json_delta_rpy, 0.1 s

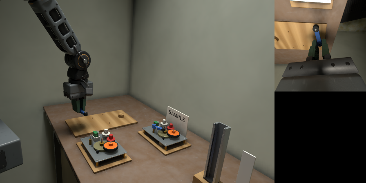R 428 11 114, 0 1 -100, -100 4 0, 13. Base. Camera 22 -636 422, 72 62 -30, 67 -74 6

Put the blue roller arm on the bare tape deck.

{"arm": {"position": {"x": -5.5, "y": -16.0, "z": 0.7}, "rotation": {"roll": 0.2, "pitch": 0.1, "yaw": 2.0}, "grip": 0.09}}
